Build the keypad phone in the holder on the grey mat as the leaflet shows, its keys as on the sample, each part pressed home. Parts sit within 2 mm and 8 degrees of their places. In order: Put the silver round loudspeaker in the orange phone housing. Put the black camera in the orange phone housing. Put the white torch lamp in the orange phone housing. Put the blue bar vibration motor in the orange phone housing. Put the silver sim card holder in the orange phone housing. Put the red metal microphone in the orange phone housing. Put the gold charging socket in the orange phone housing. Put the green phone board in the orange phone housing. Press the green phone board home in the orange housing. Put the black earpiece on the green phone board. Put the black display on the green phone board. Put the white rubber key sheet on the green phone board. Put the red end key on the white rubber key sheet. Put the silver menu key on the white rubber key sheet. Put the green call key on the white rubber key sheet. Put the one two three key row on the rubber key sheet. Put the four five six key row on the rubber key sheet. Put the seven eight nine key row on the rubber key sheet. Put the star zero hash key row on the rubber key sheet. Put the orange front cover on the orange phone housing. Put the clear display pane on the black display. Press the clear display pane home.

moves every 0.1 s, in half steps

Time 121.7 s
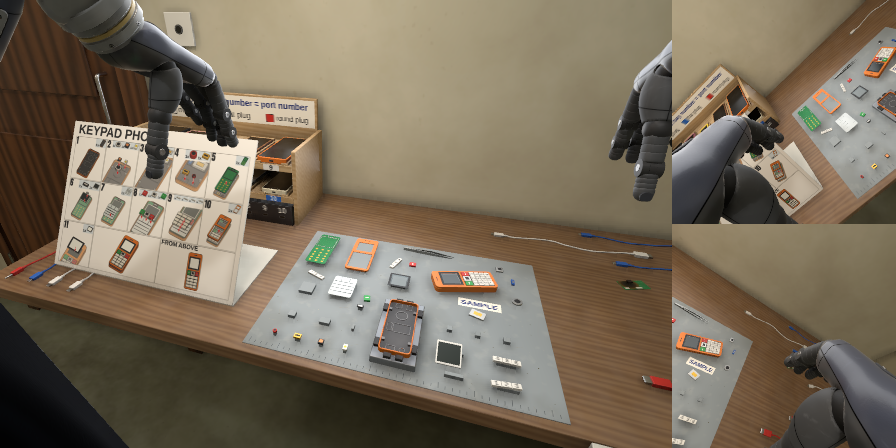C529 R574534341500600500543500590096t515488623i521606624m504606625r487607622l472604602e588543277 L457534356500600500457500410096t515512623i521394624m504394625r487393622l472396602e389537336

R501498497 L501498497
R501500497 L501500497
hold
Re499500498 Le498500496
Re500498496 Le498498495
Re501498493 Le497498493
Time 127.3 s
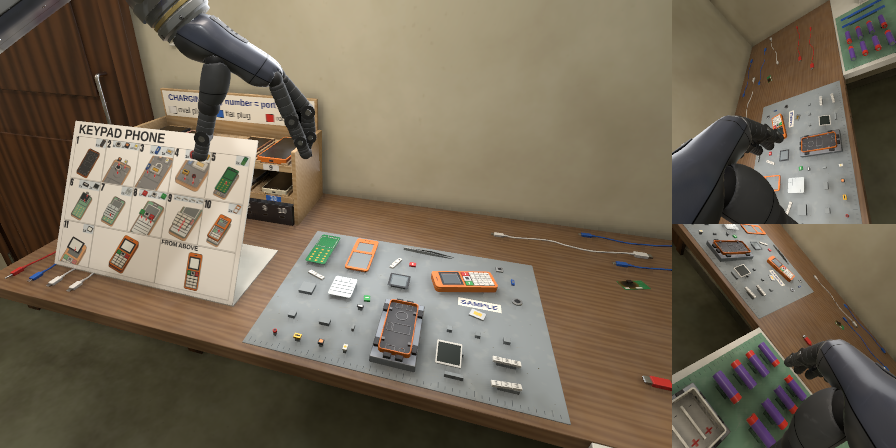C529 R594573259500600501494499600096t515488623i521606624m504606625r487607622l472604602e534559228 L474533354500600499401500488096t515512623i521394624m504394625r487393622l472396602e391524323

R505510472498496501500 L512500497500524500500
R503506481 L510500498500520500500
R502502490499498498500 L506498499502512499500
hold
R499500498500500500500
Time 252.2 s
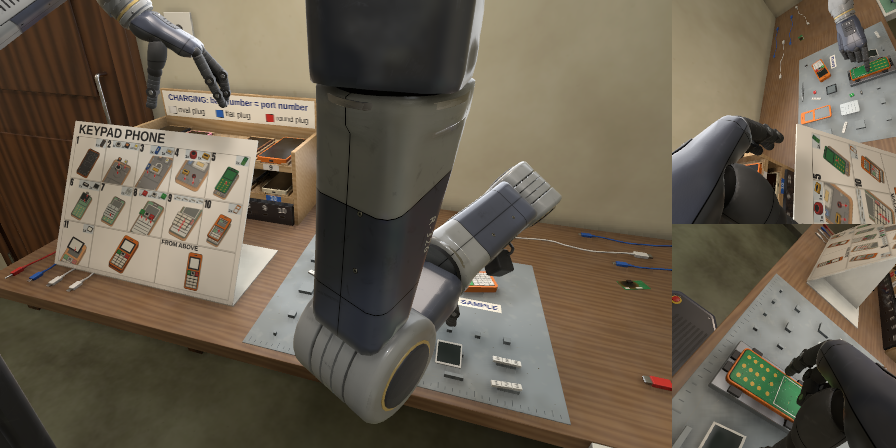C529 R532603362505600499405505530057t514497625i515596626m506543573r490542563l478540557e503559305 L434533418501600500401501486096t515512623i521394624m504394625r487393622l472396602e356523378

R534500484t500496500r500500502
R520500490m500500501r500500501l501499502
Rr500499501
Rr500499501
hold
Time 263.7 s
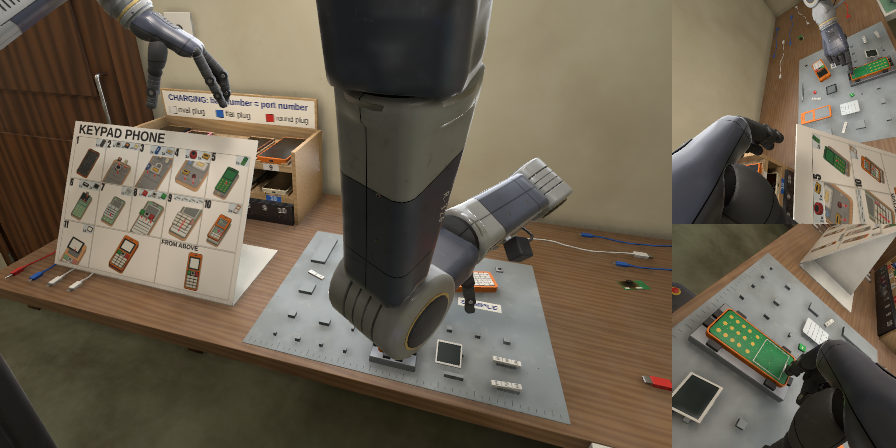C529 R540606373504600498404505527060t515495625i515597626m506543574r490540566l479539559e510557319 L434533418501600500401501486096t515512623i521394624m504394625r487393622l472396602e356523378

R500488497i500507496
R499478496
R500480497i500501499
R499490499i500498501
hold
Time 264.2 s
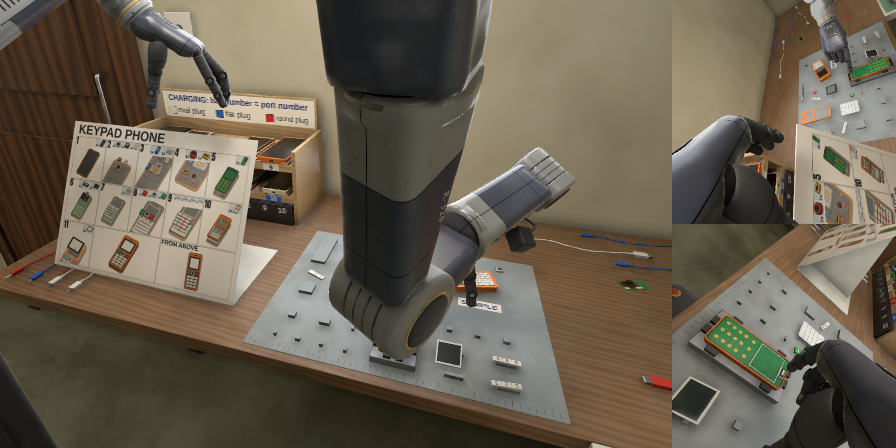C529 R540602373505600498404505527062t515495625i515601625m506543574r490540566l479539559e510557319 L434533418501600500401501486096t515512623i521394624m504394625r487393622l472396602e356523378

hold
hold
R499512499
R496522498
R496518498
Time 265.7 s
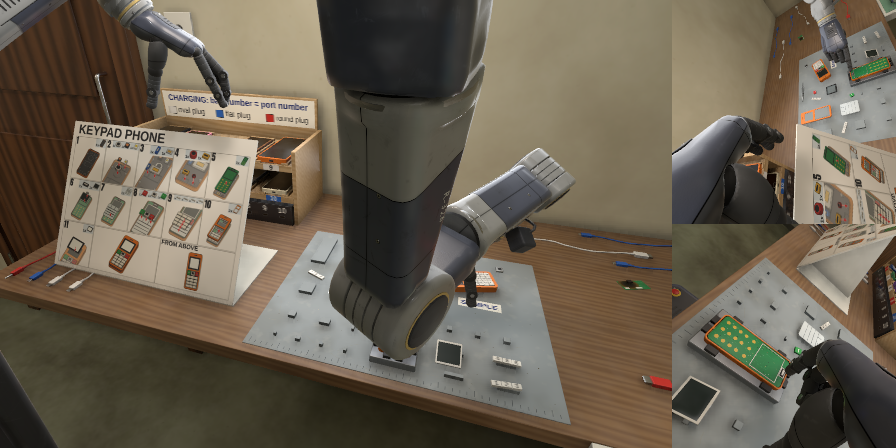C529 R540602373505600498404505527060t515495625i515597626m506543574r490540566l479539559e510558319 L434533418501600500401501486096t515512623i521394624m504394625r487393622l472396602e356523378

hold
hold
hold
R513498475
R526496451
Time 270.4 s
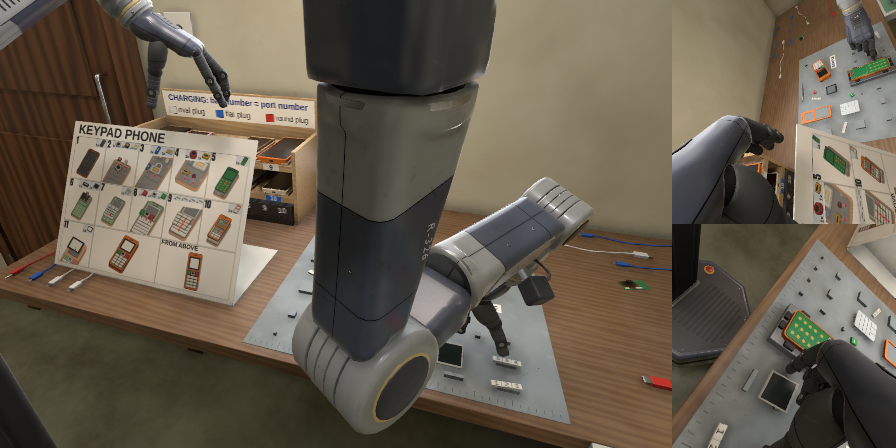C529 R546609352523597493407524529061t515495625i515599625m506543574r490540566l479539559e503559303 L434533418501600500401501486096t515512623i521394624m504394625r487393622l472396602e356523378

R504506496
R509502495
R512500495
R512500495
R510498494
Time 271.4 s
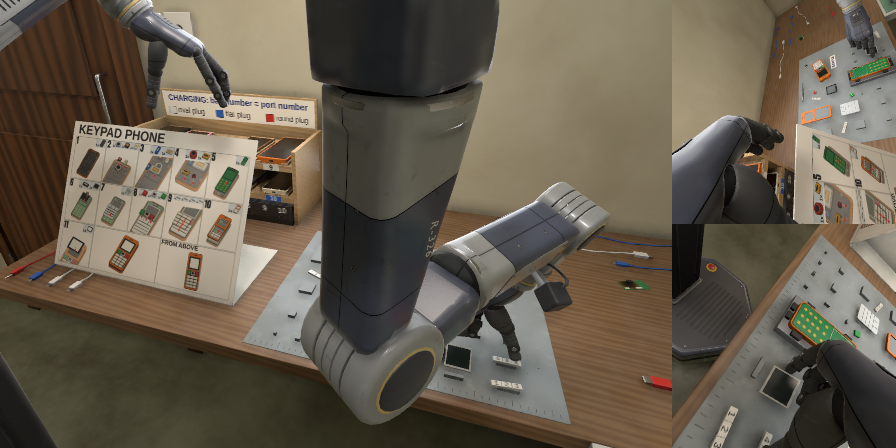C529 R550610350523597493407524529061t515495625i515599625m506543574r490540566l479539559e504559305 L434533418501600500401501486096t515512623i521394624m504394625r487393622l472396602e356523378

R497486500
R497478500
R500474500
R501476499
R501486499
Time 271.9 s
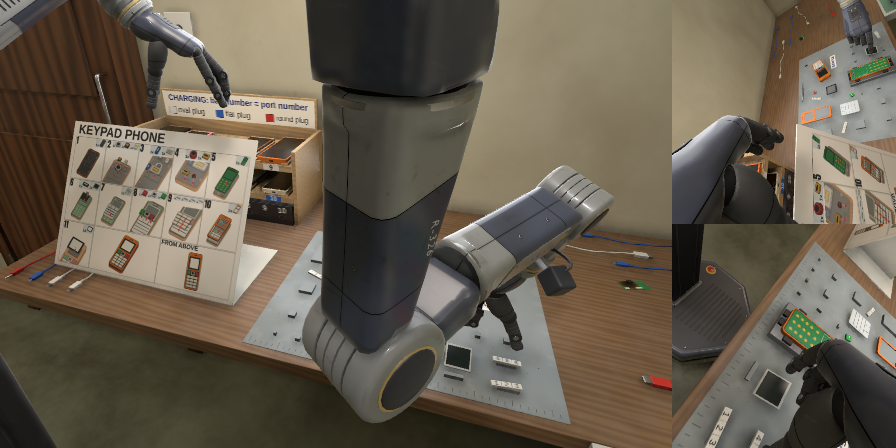C529 R550604350523597493407524529061t515495625i515599625m506543574r490540566l479539559e505559306 L434533418501600500401501486096t515512623i521394624m504394625r487393622l472396602e356523378

hold
hold
R490496498510500505500t500503500i500495500
R480496499521498511500t500509499i500488495
R478512496529498515500t500511495i500488493
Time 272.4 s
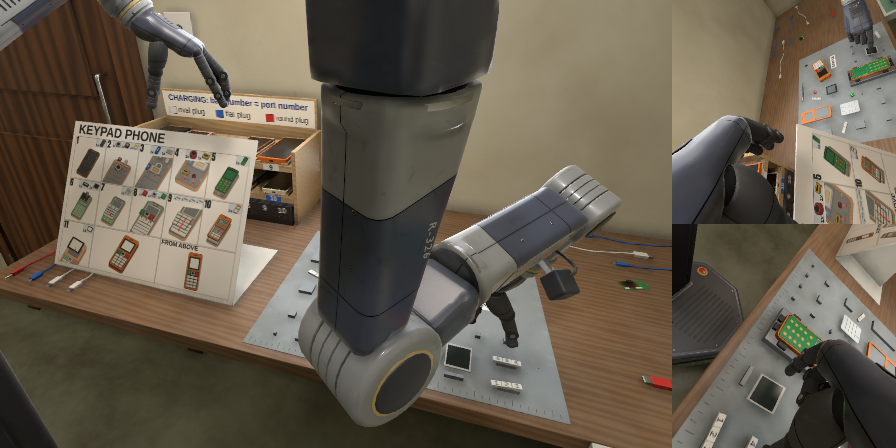C529 R547603351519598501406518530054t515498625i515592625m506543574r490540566l479539559e503559304 L434533418501600500401501486096t515512623i521394624m504394625r487393622l472396602e356523378

R479532494533500516500t500510491i500487484
R488538495532500515500t501512483i501489486
R496532496526500512500t501510486i500496492
R499524496517500507500t500505491i501497496
R500516497t499502498i499502500
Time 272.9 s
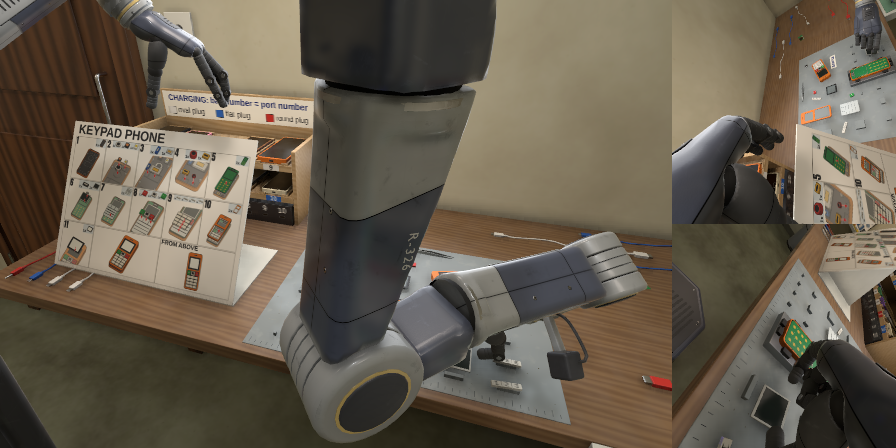C529 R544611351507597525405499532030t516516607i516578609m506543574r490540566l479539559e500559302 L434533418501600500401501486096t515512623i521394624m504394625r487393622l472396602e356523378

R500508497t499503501i500496498m500500499
Rt500502499i500499499m500501500
Rt500504499i501494498m500500499
Rt501509497i501491497m500500497r500500497l500500497
Rt500500499i500501501m500500501r500500501l500500501
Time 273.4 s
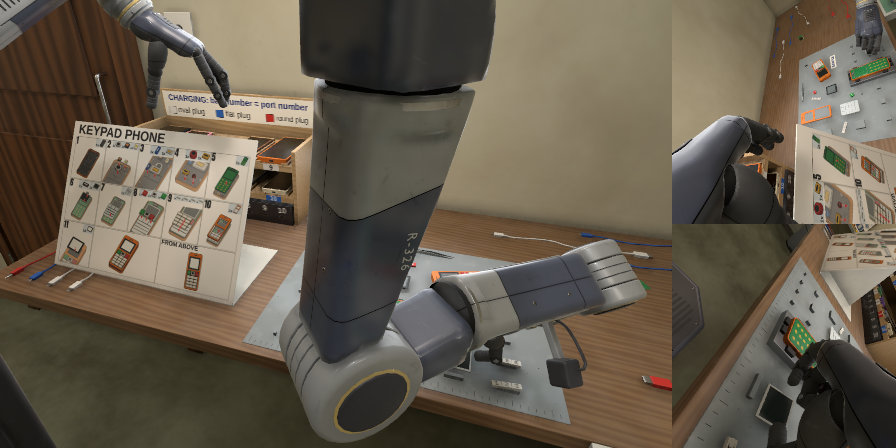C529 R544612351507596525405499532022t516520607i517572606m506544573r490540565l479539559e500559302 L434533418501600500401501486096t515512623i521394624m504394625r487393622l472396602e356523378

R501508501t500498500r500500501l500500501
R503514503i499506502m500500502
R503514503
R501508501
R501504499
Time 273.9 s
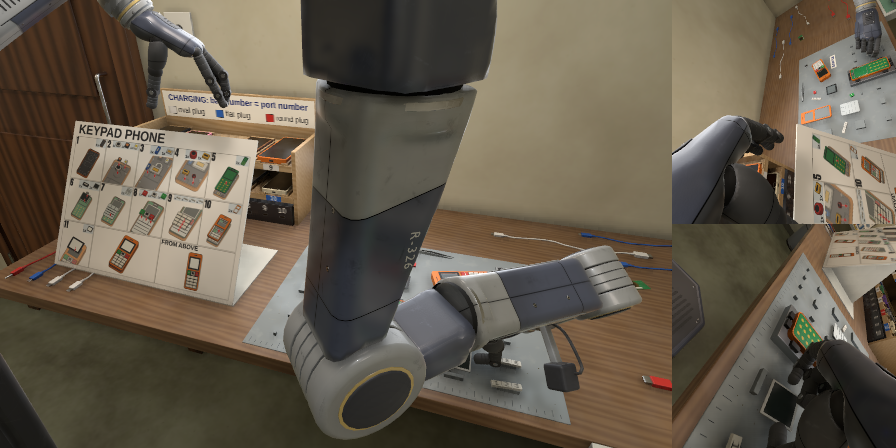C529 R545615352507596525405499532026t516519606i516576608m506544574r490540566l478539560e500559302 L434533418501600500401501486096t515512623i521394624m504394625r487393622l472396602e356523378

hold
hold
hold
R499500499
R497500500
hold
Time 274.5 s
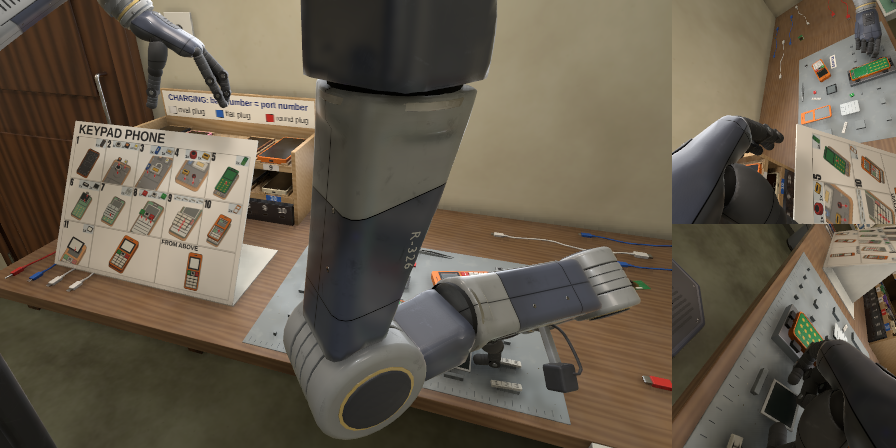C529 R544615352508596525405499532026t516518606i516576608m506544574r490540566l478539560e500559302 L434533418501600500401501486096t515512623i521394624m504394625r487393622l472396602e356523378

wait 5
Rt501505500i501495500
hold
Ri501495500
Ri500495500
Rt500497500i500499500
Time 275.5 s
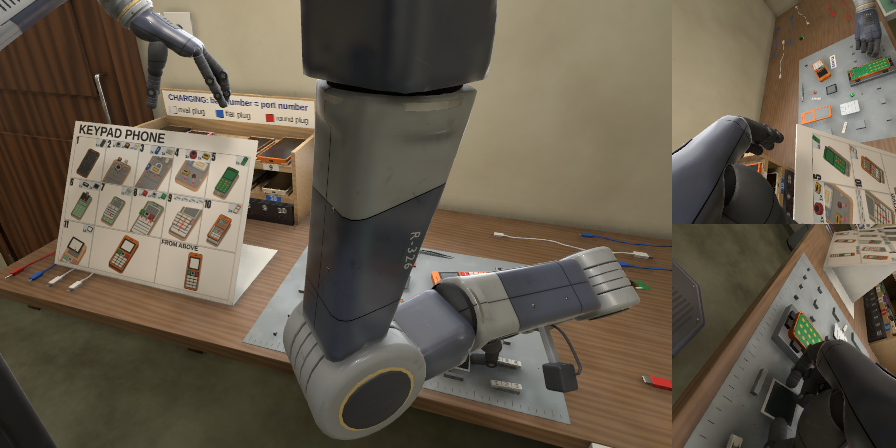C529 R544615352507596525405499532020t517522607i517571608m506544574r490540566l478539560e500559302 L434533418501600500401501486096t515512623i521394624m504394625r487393622l472396602e356523378

Rt499499499i500497499m500500499r500500499l500500499
R501502499t500502499m500500497r500500497l501500497
Rt500504499i501495499
Rm500500497r500500497
Rm500500497r500500497l500500498
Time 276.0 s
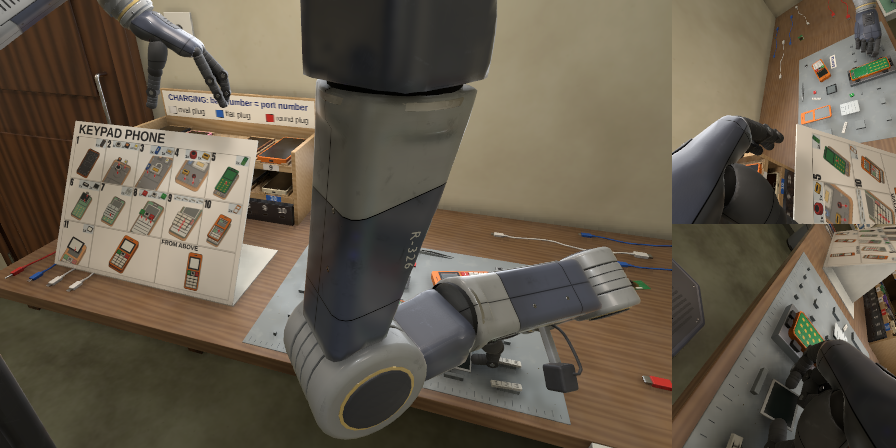C529 R545615352508596525405499532020t517522607i517570608m506544571r490540563l479539557e500559302 L434533418501600500401501486096t515512623i521394624m504394625r487393622l472396602e356523378

Rm500500497l500500498
Rm500500497r500500497l500500498
Rm500500497r500500497l501501498
hold
Rm500500497r500501498l500501498
R499496499
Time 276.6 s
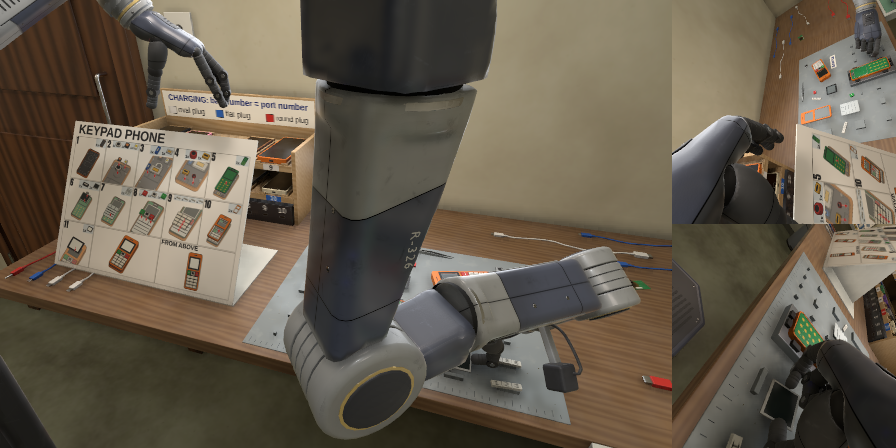C529 R545615352508596525405499532020t517522607i517570608m506544566r490540559l479540553e500559302 L434533418501600500401501486096t515512623i521394624m504394625r487393622l472396602e356523378

R499488499
R497476503496500501500m500501499r500501499
R493462507490500504500
R479454524486500505500
R459454547483500505500
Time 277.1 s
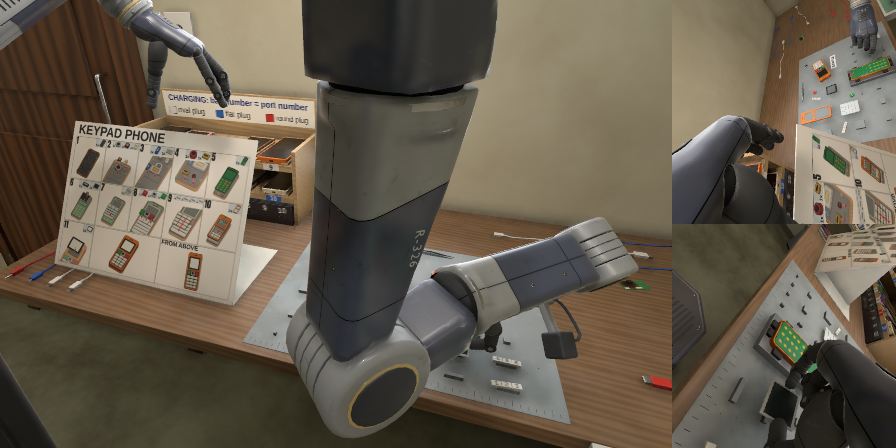C529 R542608355506598519405499532020t517522607i517570608m506545564r490542558l478541552e501559303 L434533418501600500401501486096t515512623i521394624m504394625r487393622l472396602e356523378

R444466563481500506500
R435484568481500506500
R440504559484500506500
R456520541487500506500
R475526523490500504500
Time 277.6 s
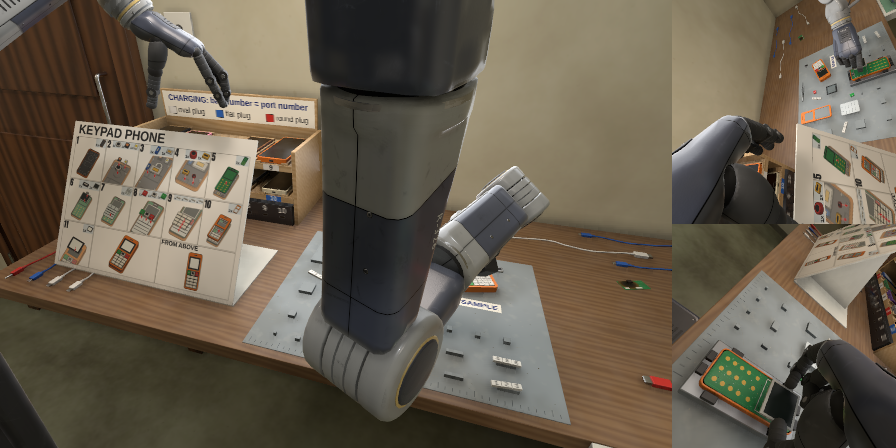C529 R527606370501600501405500532020t517522607i517570608m506545564r490542558l478541552e506559306 L434533418501600500401501486096t515512623i521394624m504394625r487393622l472396602e356523378

R491522508
R500514500
hold
hold
R500498497
hold
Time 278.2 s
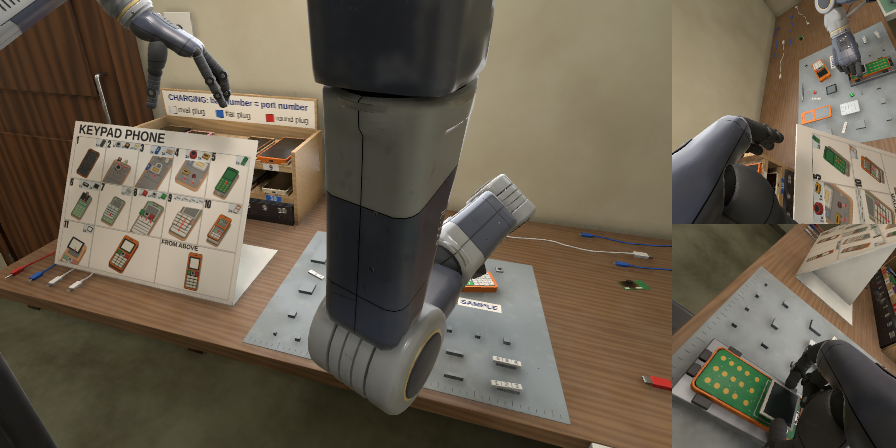C529 R526609371500600500405500532020t517522607i517570608m506545564r490542558l478541552e506559307 L434533418501600500401501486096t515512623i521394624m504394625r487393622l472396602e356523378

R500502497
R501508499
R501508499501502501500
hold
R499500499500500500500
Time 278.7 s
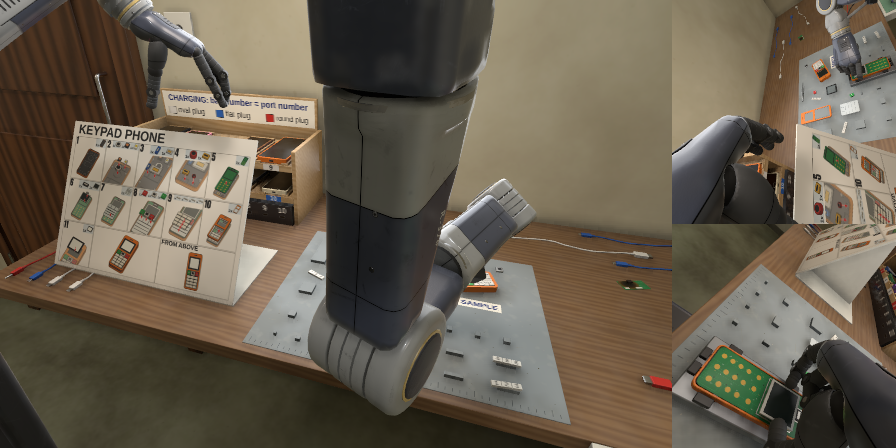C529 R526610371500600500405500533020t517522607i517570608m506545564r490542558l478541552e506559307 L434533418501600500401501486096t515512623i521394624m504394625r487393622l472396602e356523378

hold
hold
hold
Rt500501500i500497499
Rt499500500i500499500
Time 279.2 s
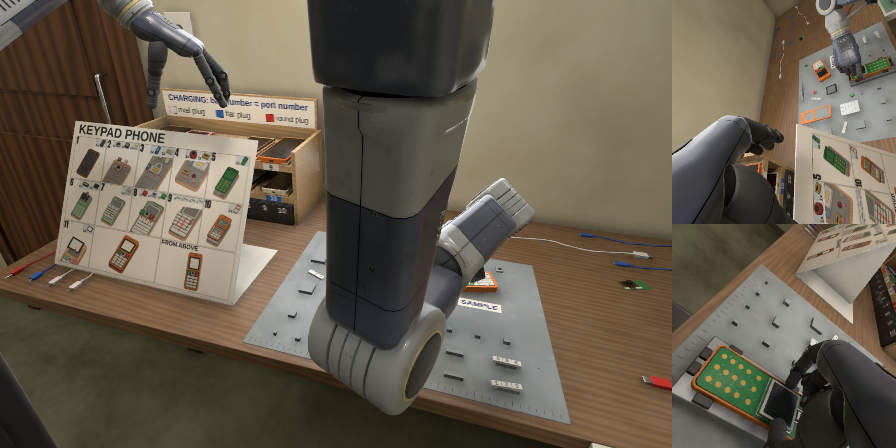C529 R525610371500600500405500532020t517522607i517570608m506545564r490542558l478541552e506559307 L434533418501600500401501486096t515512623i521394624m504394625r487393622l472396602e356523378

Rt500498500i500502500
Rt500497500i500503500
Rt500497500i500505500
Rt500499500m500499505r500498503l500498502
Ri499501499m500500506r500497504l501498503
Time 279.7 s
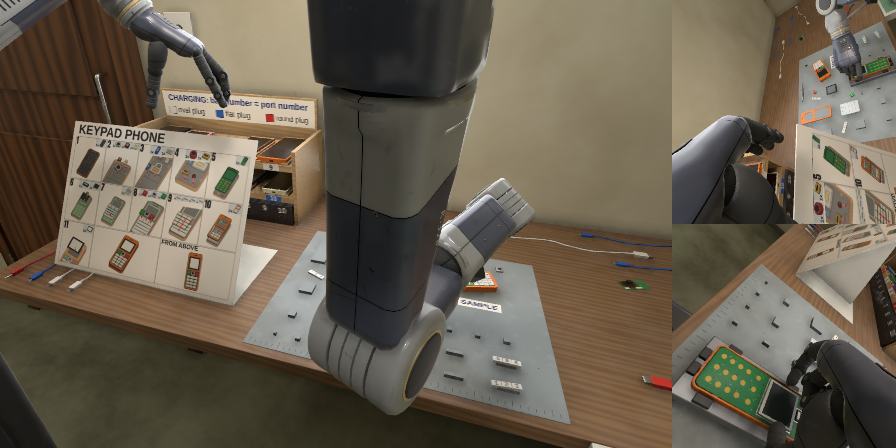C529 R525610371500600500405500532025t517519607i517575608m506544566r490540559l478540553e506559307 L434533418501600500401501486096t515512623i521394624m504394625r487393622l472396602e356523378

Rm500500506r500499506l500499505
R500494497m500500506
R500484497r500501503l500500503
R506474495500500497500t498493504i498508506r500500502
R516466491498500491500t499489512i499515517r500500502l501500502
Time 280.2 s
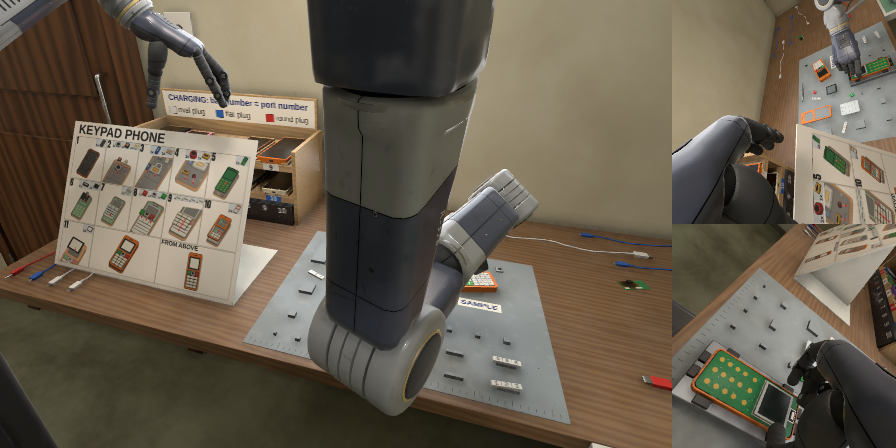C529 R527606371502600500405502532030t516516609i515578611m506544574r490540565l479539558e506559307 L434533418501600500401501486096t515512623i521394624m504394625r487393622l472396602e356523378

R531470486498500491500t499481516i499523516m500500501
R545484479t499483513
R547496477t500487506i500508502
R534500484i500502501
R520502490t500498500
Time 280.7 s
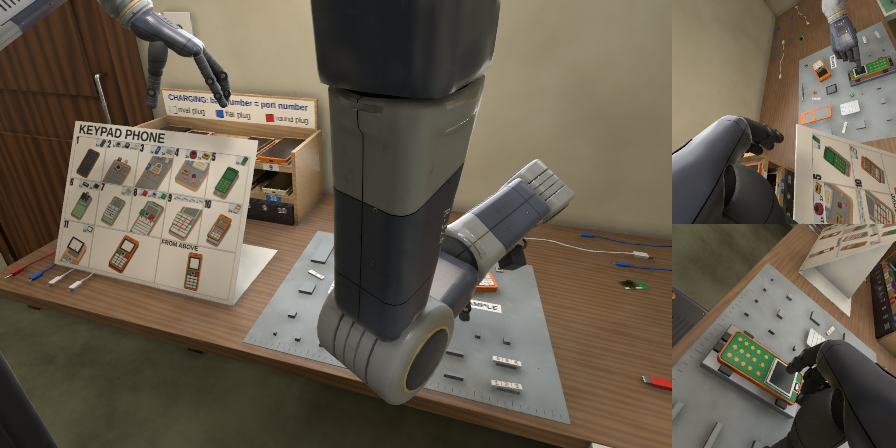C529 R537603367504600499405504532061t516496625i515599625m506544574r490540566l479539559e508559309 L434533418501600500401501486096t515512623i521394624m504394625r487393622l472396602e356523378

hold
hold
Rt500499500
hold
R501502499
